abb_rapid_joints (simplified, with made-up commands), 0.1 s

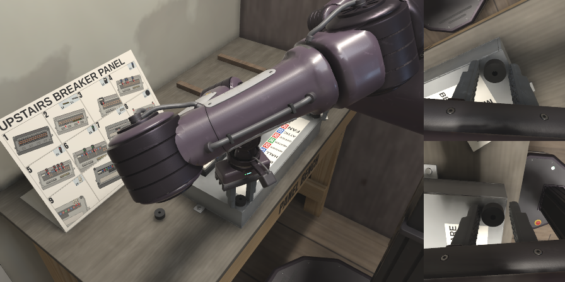R joints 69 63 -110 129 -64 -31 -129, 263 -221 901, 0 0 -100, -99 -16 0, 36. L joints 62 59 -101 129 -70 -33 126, 266 196 903, 0 0 -100, 50 87 0, 36. Torso joints 852. Base. Camera -24 693 1572, 45 -61 -65, -81 -59 -1
T_ROB_R: MoveAbsJ [69.4,63.4,-110.4,129.4,-63.9,-31.2,-129.0], v10, fine, tool0;
T_ROB_R: g_MoveTo 36.4;
T_ROB_L: MoveAbsJ [62.5,58.6,-101.5,128.7,-69.9,-33.0,125.7], v10, fine, tool0;
T_ROB_L: g_MoveTo 36.3;
Set_torso [851.9];
Set_base [0.0,0.0,0.0];

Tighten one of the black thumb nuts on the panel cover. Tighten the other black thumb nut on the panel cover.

T_ROB_R: MoveAbsJ [70.7,63.3,-111.8,129.6,-63.4,-31.1,-156.2], v60, fine, tool0;
T_ROB_R: g_MoveTo 0.4;
T_ROB_L: MoveAbsJ [59.5,59.4,-98.3,128.7,-70.4,-33.8,152.0], v150, fine, tool0;
T_ROB_L: g_MoveTo 0.3;
Set_base [0.0,-0.1,0.0];
